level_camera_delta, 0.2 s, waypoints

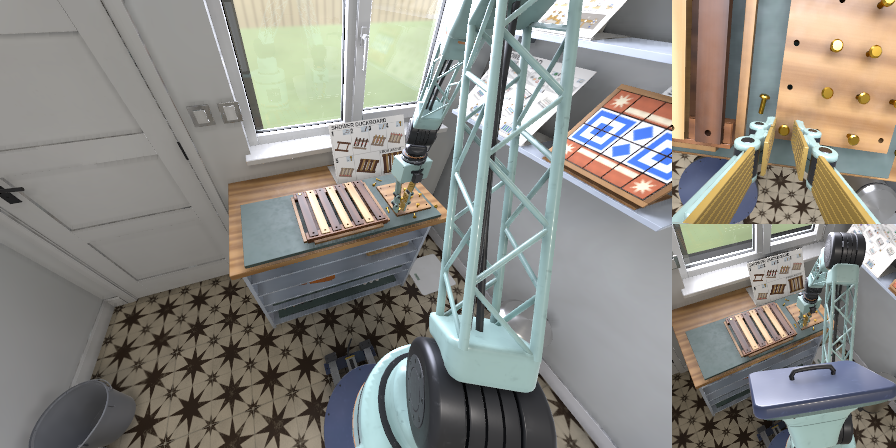R 286 684 738, 0 100 0, 95 0 32, 25. Camera 749, 0 74 68, 100 0 0

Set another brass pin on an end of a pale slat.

R500500500500500500475
